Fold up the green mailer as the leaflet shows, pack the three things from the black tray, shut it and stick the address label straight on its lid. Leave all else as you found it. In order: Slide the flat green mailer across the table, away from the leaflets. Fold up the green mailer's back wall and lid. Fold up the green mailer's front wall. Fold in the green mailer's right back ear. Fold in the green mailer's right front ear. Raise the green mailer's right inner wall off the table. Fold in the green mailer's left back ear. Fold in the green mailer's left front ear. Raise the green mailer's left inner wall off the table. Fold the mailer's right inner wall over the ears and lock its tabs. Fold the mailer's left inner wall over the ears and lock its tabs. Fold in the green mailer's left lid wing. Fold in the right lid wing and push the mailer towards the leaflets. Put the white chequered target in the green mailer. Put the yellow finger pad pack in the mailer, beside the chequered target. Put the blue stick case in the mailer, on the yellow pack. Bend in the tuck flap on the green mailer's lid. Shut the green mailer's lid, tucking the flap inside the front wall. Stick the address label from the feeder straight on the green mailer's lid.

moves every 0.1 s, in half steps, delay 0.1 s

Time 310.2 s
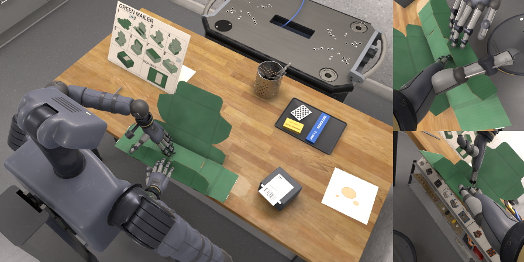C556 R456831400503598517516482597031t555604574i527643597m505657595r483647596l460623585e513785315 L444823447462591518416458534096t622498532i527353593m504340592r482355597l462377585e366758461

R475476452m498499502r499499501 Li500503504r500501501
R470486435m499498504r500499500e489500468 Lm507509512r500501501
R480500428e498492457 Li500501501
R499510427m500498503r500499501e512478445 Li500500499m506510512r500501501
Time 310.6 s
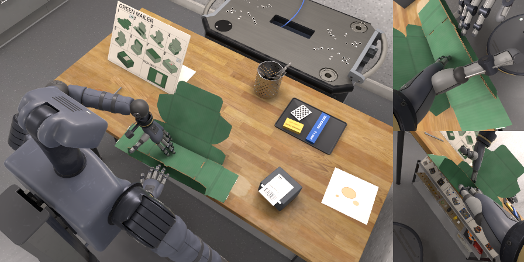C556 R451827389503599515517485597031t555604574i527643597m503656596r482645596l460623585e511785310 L444823447462591518416458534096t622498532i526356596m505339592r482355597l462377585e366758461

R521512426498498501500m501498504e530458436 Li501499498
R544512424498496501500m501498504e548438433 Li501500499m506510512r500501501
R561508424m501497504e558418433 Li500501501m505509511
R576504428500498500500m500499502e562400436 Lm506508510
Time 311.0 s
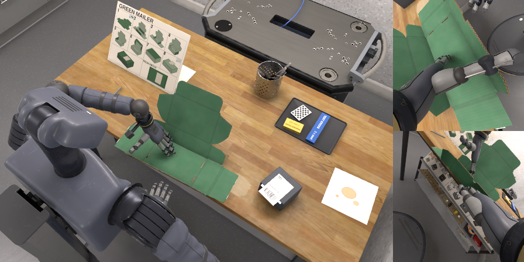C556 R457829372502599514515486598030t555604574i527643597m504654601r482645598l460623585e517776296 L445823447462591518416458534096t622498532i527356595m504340592r482356598l462377585e366758461

R584502432500498500500 Lm506507509r501500500
R589504436m500501500 Lm506505508
R591504442498498501500 Li500500501m507504507r501500501
R593502450 Li500502503r501501502
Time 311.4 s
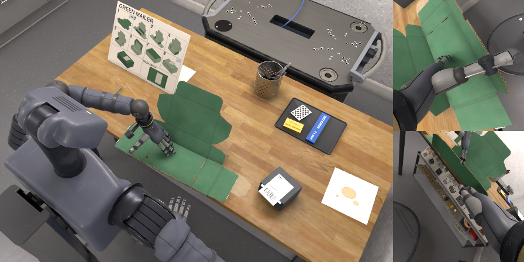C556 R476829357502599514514486598030t555604574i527643597m504654602r482645598l460623585e529753283 L444824447462591518416458534096t622498532i527356596m504339591r482355597l462377585e366758461

R594498469494498499500 Lm507509513r501502503
R592494490490496500500 L492514496i499503504r501502502
R583488512486494501500 Lr501498497
R565484532483492500500 Li499502501m507509512r500496495
